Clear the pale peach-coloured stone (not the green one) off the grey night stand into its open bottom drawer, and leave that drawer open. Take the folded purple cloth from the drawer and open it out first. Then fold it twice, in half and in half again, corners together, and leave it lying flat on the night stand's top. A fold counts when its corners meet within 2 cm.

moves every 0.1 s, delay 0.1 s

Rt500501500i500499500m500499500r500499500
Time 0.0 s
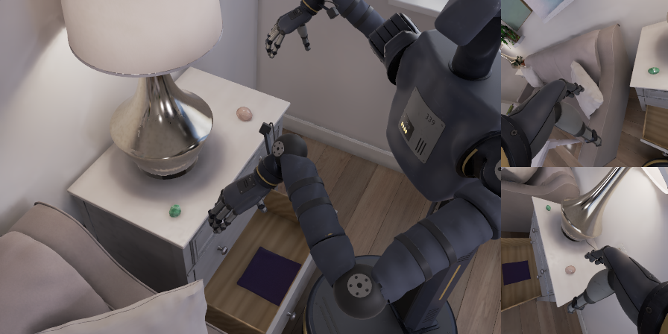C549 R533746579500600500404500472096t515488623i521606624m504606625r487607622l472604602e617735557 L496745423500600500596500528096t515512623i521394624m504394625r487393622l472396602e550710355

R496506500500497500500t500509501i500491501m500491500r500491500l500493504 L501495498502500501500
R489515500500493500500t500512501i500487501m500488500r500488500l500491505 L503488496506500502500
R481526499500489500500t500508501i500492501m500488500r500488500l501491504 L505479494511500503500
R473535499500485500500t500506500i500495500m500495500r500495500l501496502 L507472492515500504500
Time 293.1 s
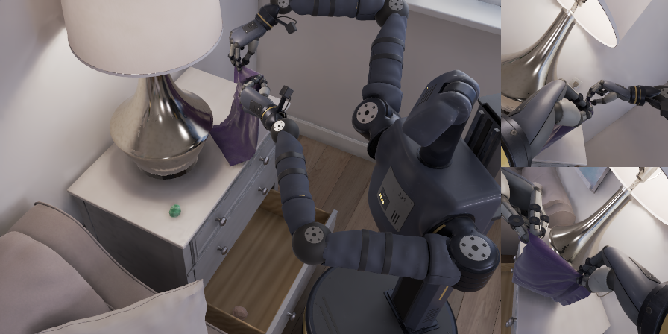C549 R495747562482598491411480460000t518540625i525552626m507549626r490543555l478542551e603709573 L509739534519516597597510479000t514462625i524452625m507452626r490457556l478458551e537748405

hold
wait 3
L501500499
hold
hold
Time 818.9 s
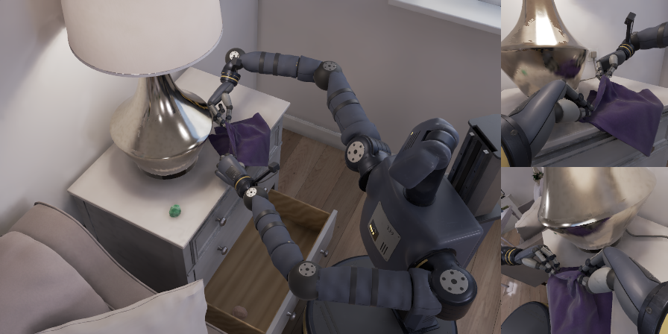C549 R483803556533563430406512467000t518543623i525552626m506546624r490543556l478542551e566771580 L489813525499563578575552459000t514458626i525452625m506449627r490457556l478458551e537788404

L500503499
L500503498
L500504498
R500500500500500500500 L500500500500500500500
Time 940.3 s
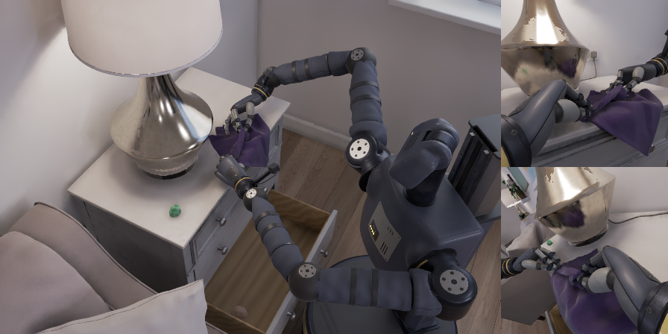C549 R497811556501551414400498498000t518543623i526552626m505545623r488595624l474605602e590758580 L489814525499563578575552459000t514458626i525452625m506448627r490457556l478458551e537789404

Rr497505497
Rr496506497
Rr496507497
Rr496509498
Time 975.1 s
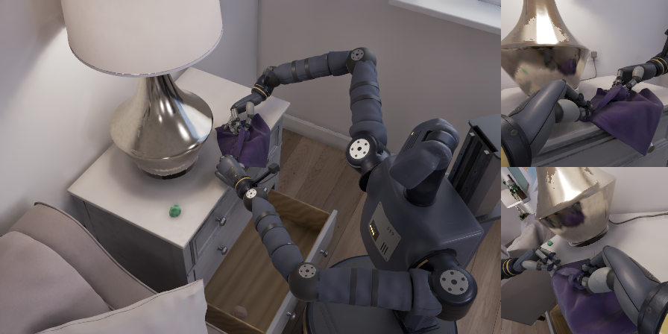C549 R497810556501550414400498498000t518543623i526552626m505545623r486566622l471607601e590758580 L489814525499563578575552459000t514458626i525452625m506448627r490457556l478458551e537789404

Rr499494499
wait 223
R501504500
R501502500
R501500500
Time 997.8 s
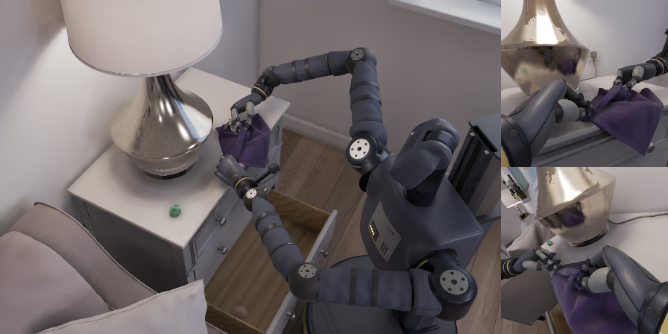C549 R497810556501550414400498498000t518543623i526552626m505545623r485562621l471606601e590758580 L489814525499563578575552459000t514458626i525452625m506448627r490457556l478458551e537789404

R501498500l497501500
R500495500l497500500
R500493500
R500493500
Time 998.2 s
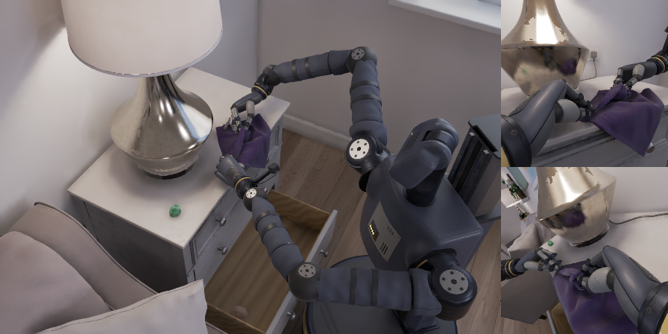C549 R497808556502550414400500497000t518543623i526552626m505545623r485560621l468606601e590757580 L489814525499563578575552459000t514458626i525452625m506448627r490457556l478458551e537789404

R500494501
R500495501
hold
R500498500
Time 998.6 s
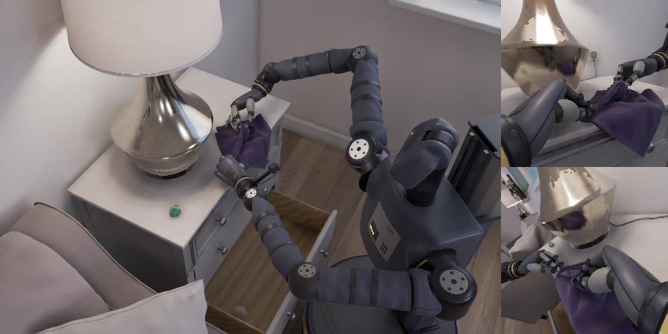C549 R497806556502550414400500497000t518543623i526552626m505545623r485560621l467606601e591756579 L489814525499563578575552459000t514458626i525452625m506448627r490457556l478458551e537789404

hold
hold
hold
L501499500
L502496501
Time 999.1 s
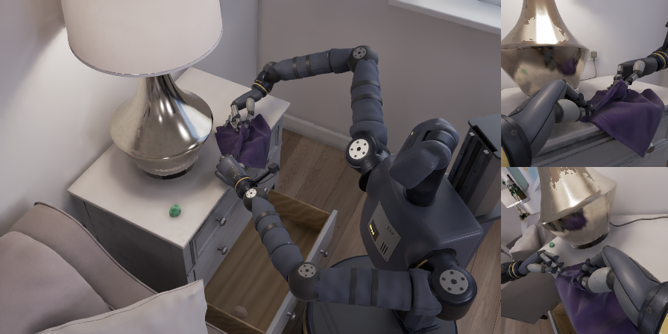C549 R497806556502550414400500497000t518543623i526552626m505545623r485560621l467606601e591756579 L489814525499563578575552459000t514458626i525452625m506448627r490457556l478458551e537789404

L502493501
L502492501500500499500
R500500500 L503493501500499498500
L505494502500499498500
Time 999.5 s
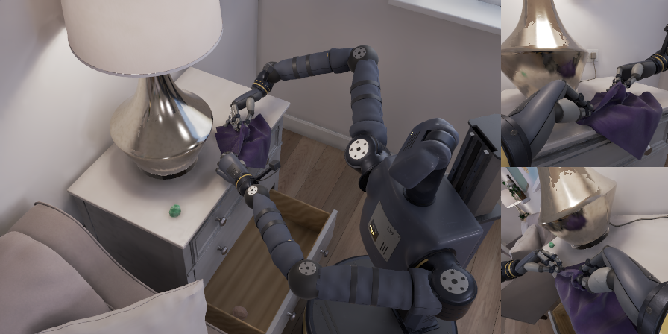C549 R497806556502550413400500498000t518543623i526552626m505545623r485560621l467606601e591756579 L490811525499563578576551459000t514458626i525452625m506448627r490457556l478458551e537786404

L506494502501500498500
L506494501501500498500
L506494501501499497500
L506494501501499497500
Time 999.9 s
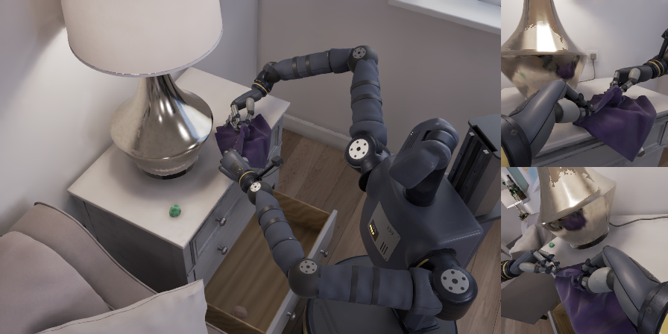C549 R497806556502550413400500498000t518543623i526552626m505545623r485560621l467606601e591756579 L492808526500562578578549461000t514458626i525452625m506448627r490457556l478458551e537784404

L506494501501499498500
L505495501501499498500
L504497501
hold
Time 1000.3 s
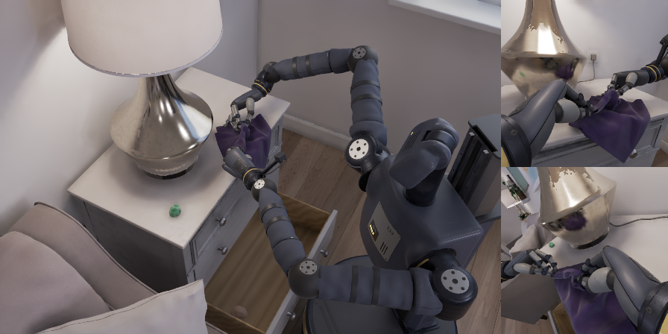C549 R497806556502550413400500498000t518543623i526552626m505545623r485560621l467606601e591756579 L495806527502561579580547462000t514458626i525452625m506448627r490457556l478458551e537783403

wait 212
R499498500
R498497500e501503501
R497496500
R497496501
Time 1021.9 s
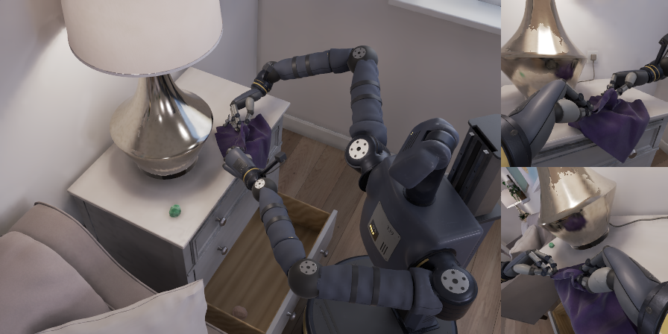C549 R496805556502550413400500498000t518543623i526552626m505545623r485560621l467606601e591756579 L495806527502561579580547462000t514458626i525452625m506448628r490457556l478458551e537783403

R498497500
hold
hold
hold
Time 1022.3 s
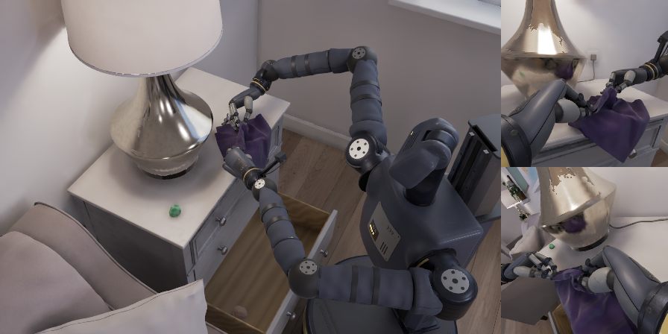C549 R495804556502550413400500498000t518543623i526552626m505545623r485560621l467606601e590757580 L495806527502561579580547462000t514458626i525452625m506448628r490457556l478458551e537783403

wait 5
Rr502509500l504495503
Rr502512502l502489506
Rr502514503l499488506
Rr502514502l498488505
Rr501514501
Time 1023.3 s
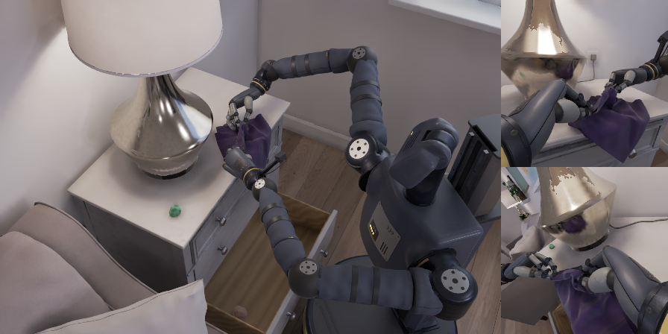C549 R495804556502550413400500498000t518543623i526552626m505545623r487573624l468595607e590757579 L495806527502561579580547462000t514458626i525452625m506448628r490457556l478458551e537783403

Rr501514500l501493502
Rr500514500l502494501
Rr499514499
Rr499514498l501496500
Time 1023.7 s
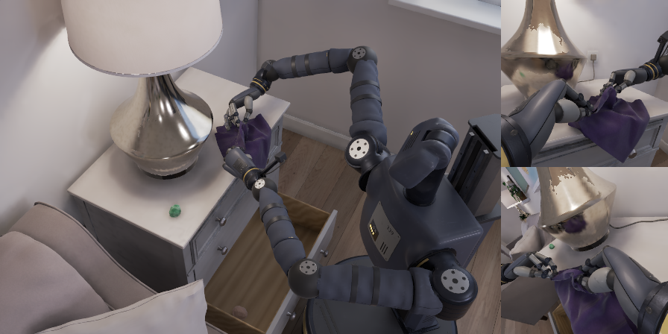C549 R495804556502550413400500498000t518543623i526552626m505545623r488592624l469585610e590757579 L495806527502561579580547462000t514458626i525452625m506448628r490457556l478458551e537783403

Rr499514497l501495500
Rr499513497l501495500
Rr500509498l501495500
Rl501495500
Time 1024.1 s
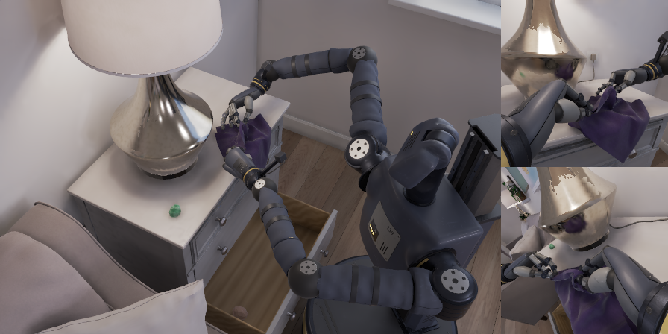C549 R495804556502550413400500498000t518543623i526552626m505545623r487610621l471579610e590757579 L495806527502561579580547462000t514458626i525452625m506448628r490457556l478458551e537783403

hold
Rl501497499
hold
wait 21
R499500500500499500500
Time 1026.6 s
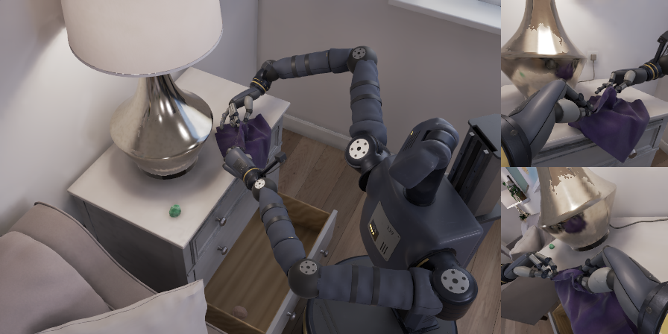C549 R495804556502550413400500498000t518543623i526552626m505545623r487612620l472574609e590757579 L495806527502561579580547462000t514458626i525452625m506448628r490457556l478458551e537783403

R499500501501498500500 L501500501
R499499501502495500500
R498499502503493501500 L502500501
R497500502504491501500 L503501501
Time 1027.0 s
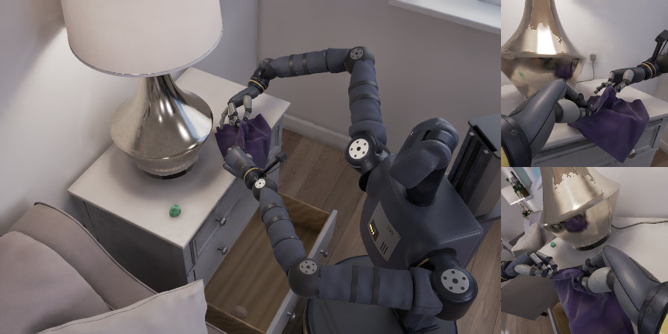C549 R495804557507552415400500492000t518543623i526552626m505545623r487612620l472574609e589757580 L495806527502561579580547462000t514458626i525452625m506448628r490457556l478458551e537783403

R496499503504489501500 L504501502
R496499503504487501500 L505501502
R496499503505487501500 L505501502500500499500
R496499503505487501500 L504501502
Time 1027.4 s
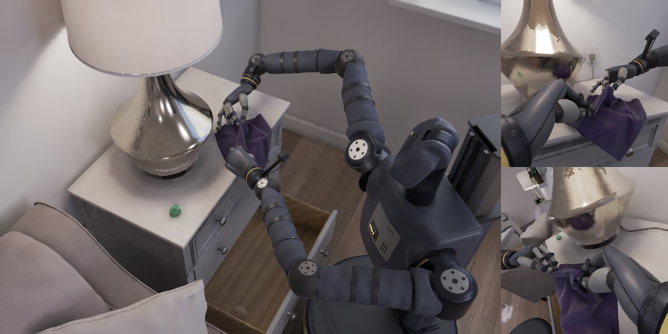C549 R494804558520558421403499475000t518543623i526552626m505545623r487612620l472574609e581761580 L497807528502561579580547462000t514458626i525452625m506448628r490457556l478458551e537785403

R496499502504488501500 L504501502
R496500502504490501500 L504502502
R497499502503492501500 L503501501501500500500
R499499501502494501500
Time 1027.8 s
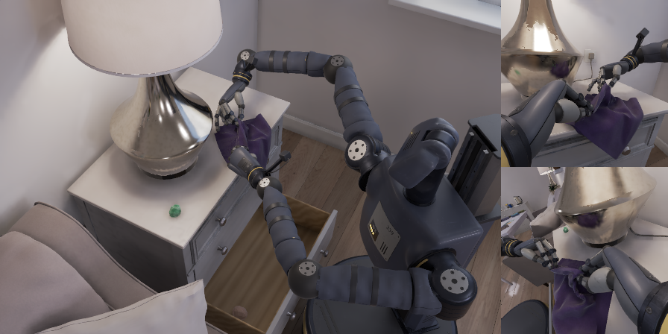C549 R493804560532563429409500459000t518543623i526553626m505545623r487612620l472574609e573766581 L499807529502561579580546462000t514458626i525452625m506448628r490457556l478458551e537786404

L501500500
R500500500501499500500
hold
hold
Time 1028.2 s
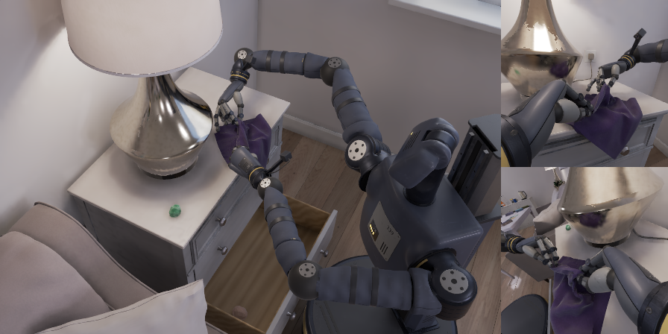C549 R493804560535564432411500455000t518543623i526553626m505545623r487612620l472574609e571768580 L499807529502560580580546463000t514458626i525452625m506448628r490457556l478458551e537787404

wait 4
R500501499502499502500
R500503499505498503500
R500504498506498504500
R500504498506499504500
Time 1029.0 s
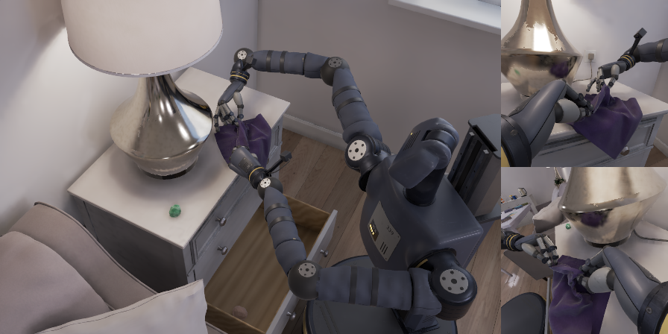C549 R493805560534567434411500454000t518543623i526553626m505545623r487612620l472574609e571768580 L499807529502560580580546463000t514458626i525452625m506448628r490457556l478458551e537787404

R500504498506499503500
R500504499507499503500
R500504498506499504500
R500504498506499504500
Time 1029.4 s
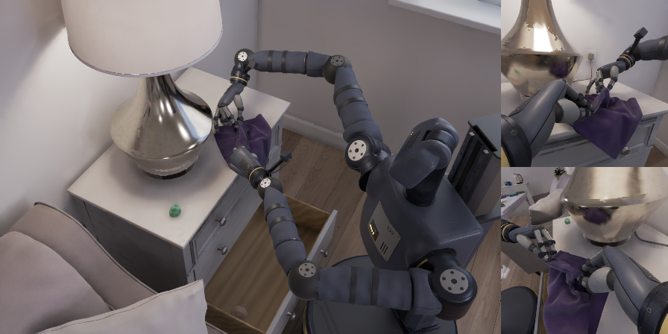C549 R492807560532575442412500452000t518543623i526553626m505544623r487612620l472574609e573766580 L499807529502560580580546463000t514458626i525452625m506448628r490457556l478458551e537787404

R500505499
R500505500
R500506500
R500505500
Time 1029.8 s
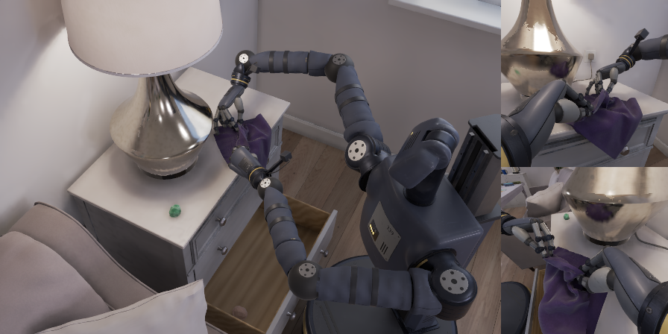C549 R492810559529579446413500452000t518543623i526553626m505544623r487612620l472574609e574765580 L499807529502560580580546463000t514458626i525452625m506448628r490457556l478458551e537787404

R500503499
R500502499
R500502500
R500502500
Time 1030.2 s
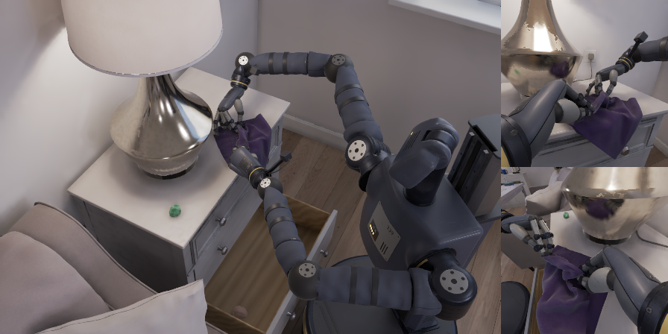C549 R492811559529579446413499451000t518543623i526553626m505544623r487612620l472574609e573765580 L499807529502560580580546463000t514458626i525452625m506448628r490457556l478458551e537787404

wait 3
R500501500
hold
hold
Rl500500501
hold
Rl499500501
R501500499
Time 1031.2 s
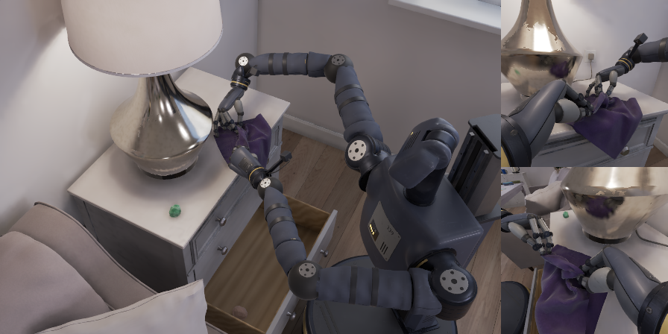C549 R492812560529579446413499452000t518543623i526553626m505544623r487612620l474574610e573765580 L499807529502560580580546463000t514458626i525452625m506448628r490457556l478458551e537787404

Rl498500500
Rl498500499
Rl498501499
R500500500501499499500l498502499
R499500500503500498500l499501499
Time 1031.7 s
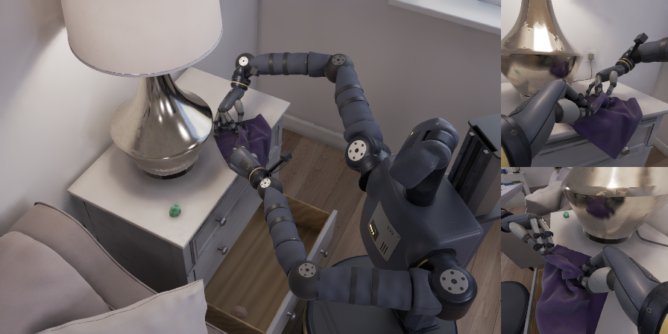C549 R492812559529579447413500451000t518543623i526553626m505544623r487612620l472574609e574765580 L499807529502560580580546463000t514458626i525452625m506448628r490457556l478458551e537787404

R499500499503500497500l501500500
R500500499503500497500l502499500
Rr498501499l501499501
R500501499r496500499
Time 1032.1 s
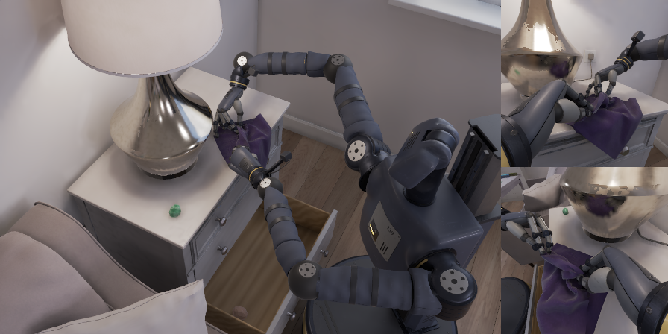C549 R492812559532580450413505451000t518543623i526553626m505544623r489613620l474575609e573765580 L499807529502560580580546463000t514458626i525452625m506448628r490457556l478458551e537787404

Rr495499499
Rr494499500l499499500
Rr494498501
Rr495497503
Rr497494504
Rr498494504
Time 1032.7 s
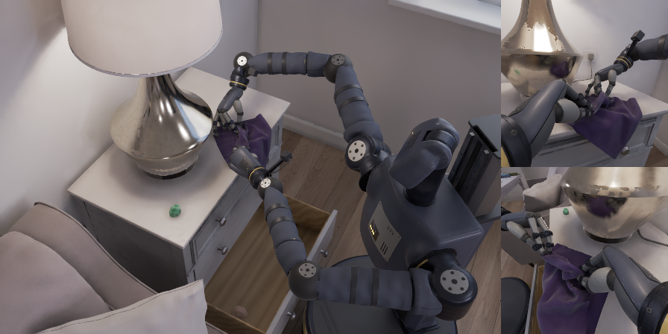C549 R492811559532580450413504451000t518543623i526553626m505544623r486613619l473573609e573765580 L499807529502560580580546463000t514458626i525452625m506448628r490457556l478458551e537787404

Rr499495503
R501503501499500500500r500497501
R501504501498500500500r500500499
R501504500498500500500r500505496
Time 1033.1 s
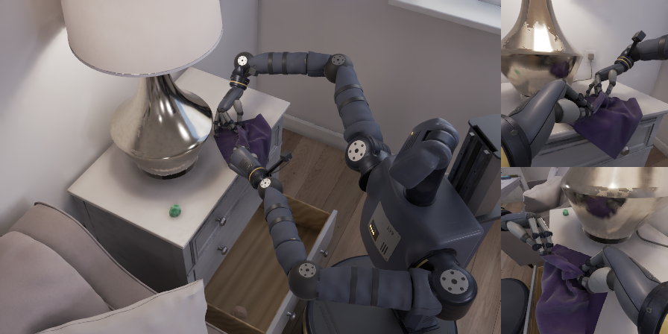C549 R492812559530580449413502451000t518543623i526553626m505544623r487612621l472573609e573765580 L499807529502560580580546463000t514458626i525452625m506448628r490457556l478458551e537787404

R501504500498500501500r500505496
hold
R501502500r500499500l499501500
Rr500497502l499502501
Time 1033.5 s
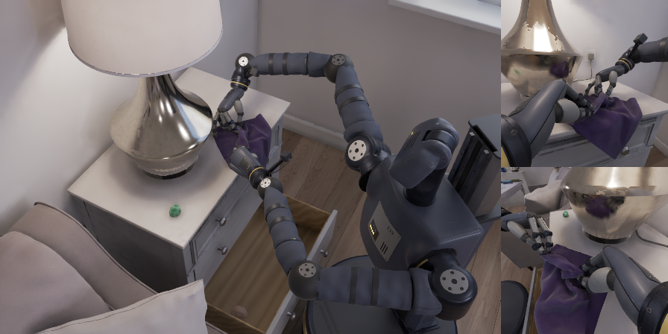C549 R492812559529580447413499452000t518543623i526553626m505544623r487616617l474573609e573765580 L499807529502560580580546463000t514458626i525452625m506448628r490457556l478458551e537787404

Rl498502501
hold
Rr500499501l497502500
hold
Rl496501499
R500502499500499499500
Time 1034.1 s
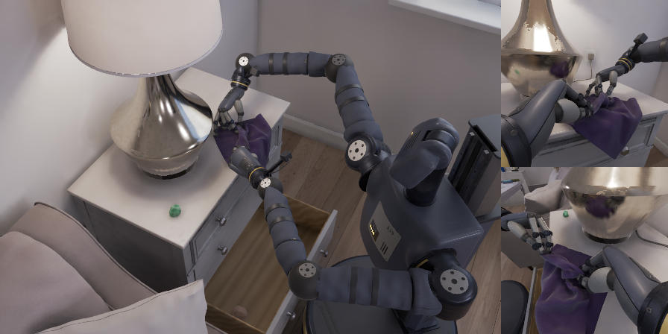C549 R492812560529580447413500452000t518543623i526553626m505544623r487613620l474574609e573765580 L499807529502560580580546463000t514458626i525452625m506448628r490457556l478458551e537787404

R500502499501499498500l497501499
R500502499502500498500l498501500
R500502499502500498500l500501501
R500502499501500498500r498498500l501498501
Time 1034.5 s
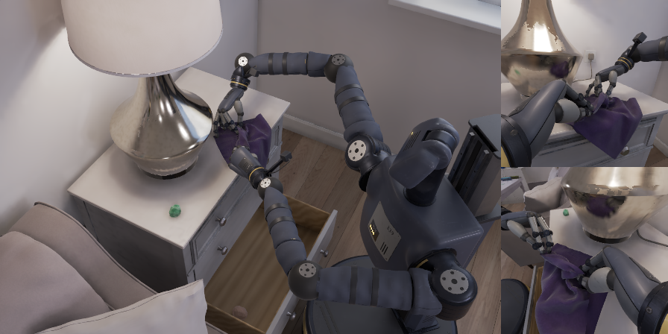C549 R492812559530580449413502451000t518543623i526553626m505544623r488613620l473575608e573765580 L499807529502560580580546463000t514458626i525452625m506448628r490457556l478458551e537787404

Rl502497501
Rr497497501
Rr496496501l500499501
Rr495496502l498501500
Rr495495503
